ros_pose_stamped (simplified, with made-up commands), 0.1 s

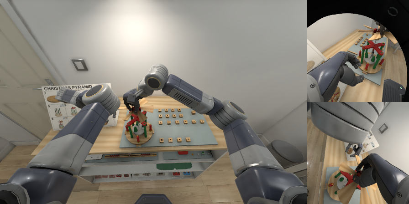R 465 106 251, -2 4 -100, 52 86 3, 7, tips 15 31 124, 16 62 125, 6 44 74, -10 40 65, -21 39 59. L 497 256 152, -43 -44 -79, -72 70 0, 28, tips 15 -25 125, 24 -69 125, 7 -68 126, -10 -40 66, -22 -39 60. Base. Camera 119 1 620, 74 0 -67, 1 -100 0
right_pose: {position: {x: 0.4655, y: 0.1061, z: 0.2515}, orientation: {x: -0.267, y: -0.963, z: -0.018, w: 0.018}}
right_gripper: {position: 0.0067}
right_thumb: {thumb_x: 0.0147, thumb_y: 0.0314, thumb_z: 0.1238}
right_index: {index_x: 0.0157, index_y: 0.0622, index_z: 0.1251}
right_middle: {middle_x: 0.0063, middle_y: 0.0440, middle_z: 0.0744}
right_ring: {ring_x: -0.0098, ring_y: 0.0403, ring_z: 0.0654}
right_little: {little_x: -0.0210, little_y: 0.0392, little_z: 0.0594}
left_pose: {position: {x: 0.4973, y: 0.2558, z: 0.1517}, orientation: {x: 0.368, y: -0.871, z: 0.128, w: 0.300}}
left_gripper: {position: 0.0284}
left_thumb: {thumb_x: 0.0152, thumb_y: -0.0251, thumb_z: 0.1248}
left_index: {index_x: 0.0242, index_y: -0.0686, index_z: 0.1253}
left_middle: {middle_x: 0.0066, middle_y: -0.0683, middle_z: 0.1257}
left_ring: {ring_x: -0.0096, ring_y: -0.0401, ring_z: 0.0661}
left_little: {little_x: -0.0215, little_y: -0.0394, little_z: 0.0596}
base: {forward: 0.0000, left: 0.0000, turn_left: 0.000}

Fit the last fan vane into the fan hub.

right_pose: {position: {x: 0.4658, y: 0.1048, z: 0.2549}, orientation: {x: -0.267, y: -0.963, z: -0.018, w: 0.018}}
right_gripper: {position: 0.0068}
right_thumb: {thumb_x: 0.0148, thumb_y: 0.0312, thumb_z: 0.1238}
right_index: {index_x: 0.0156, index_y: 0.0621, index_z: 0.1250}
right_middle: {middle_x: 0.0067, middle_y: 0.0434, middle_z: 0.0737}
right_ring: {ring_x: -0.0099, ring_y: 0.0400, ring_z: 0.0654}
right_little: {little_x: -0.0216, little_y: 0.0393, little_z: 0.0586}
left_pose: {position: {x: 0.4973, y: 0.2557, z: 0.1518}, orientation: {x: 0.368, y: -0.871, z: 0.127, w: 0.300}}
left_gripper: {position: 0.0285}
left_thumb: {thumb_x: 0.0154, thumb_y: -0.0252, thumb_z: 0.1248}
left_ring: {ring_x: -0.0097, ring_y: -0.0401, ring_z: 0.0662}
left_little: {little_x: -0.0212, little_y: -0.0394, little_z: 0.0590}
